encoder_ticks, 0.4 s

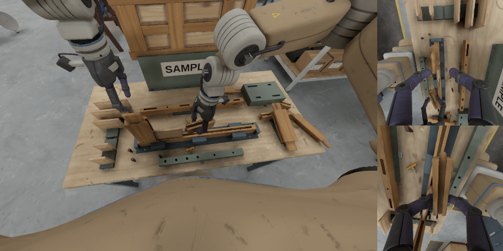R joints 104 14 -103 113 -65 7 -3, 330 -67 183, -4 19 -98, -98 -22 0, 21, tips 0 -19 145, 0 19 145. L joints 133 13 -113 105 -68 35 -1, 374 146 312, 0 2 -100, 100 -1 0, 37, tips 0 27 146, 0 -26 146. Torso joints 517. Base. Camera 102 -6 609, 48 -7 -88, -13 -99 0
3230,2209,877,3331,1310,2133,2011,21,0,-19,145,0,19,145,3560,2200,761,3246,1269,2446,2042,37,0,27,146,0,-26,146,517,0,0,2048

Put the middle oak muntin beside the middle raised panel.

3230,2216,876,3336,1311,2131,2008,7,0,5,133,0,-17,125,3560,2193,761,3238,1268,2448,2041,36,0,27,146,0,-26,146,517,13,54,2048
